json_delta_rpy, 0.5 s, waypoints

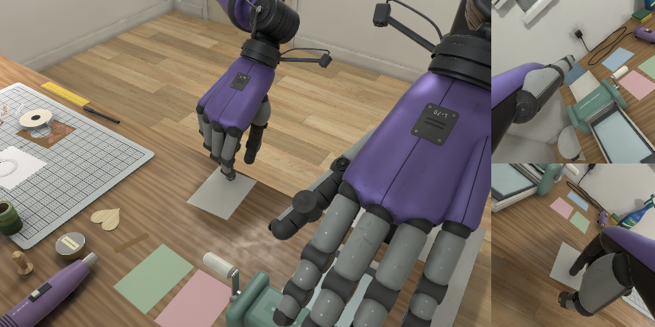R 496 -336 781, 4 -1 -100, 100 -1 4, 27, tips 27 44 217, 26 119 219, 11 76 130, -17 70 115, -37 68 105. L 718 31 986, 0 0 -100, -100 6 0, 49, tips 97 -182 130, 46 -246 176, 8 -269 178, -31 -254 170, -69 -213 153. Camera 1086 92 1438, -61 -43 -67, -58 82 1

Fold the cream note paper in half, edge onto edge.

{"right": {"position": {"x": -3.0, "y": 0.0, "z": 0.5}, "rotation": {"roll": -0.2, "pitch": -7.9, "yaw": 0.1}, "thumb": {"thumb_x": -0.1, "thumb_y": -0.6, "thumb_z": -0.1}, "index": {"index_x": -0.1, "index_y": -0.2, "index_z": -0.2}, "middle": {"middle_x": -0.2, "middle_y": 0.1, "middle_z": 0.3}, "ring": {"ring_x": -0.4, "ring_y": -0.4, "ring_z": -0.4}, "little": {"little_x": 0.4, "little_y": 0.6, "little_z": -0.5}}, "left": {"position": {"x": -43.1, "y": -35.0, "z": -3.6}, "rotation": {"roll": 0.1, "pitch": 0.2, "yaw": -8.4}, "thumb": {"thumb_x": -0.3, "thumb_y": -0.1, "thumb_z": 0.1}, "index": {"index_x": 0.6, "index_y": -5.0, "index_z": -6.8}, "middle": {"middle_x": -0.1, "middle_y": 0.6, "middle_z": 0.6}, "ring": {"ring_x": -0.1, "ring_y": 0.5, "ring_z": 0.3}, "little": {"little_x": -0.5, "little_y": -2.6, "little_z": -3.4}}}
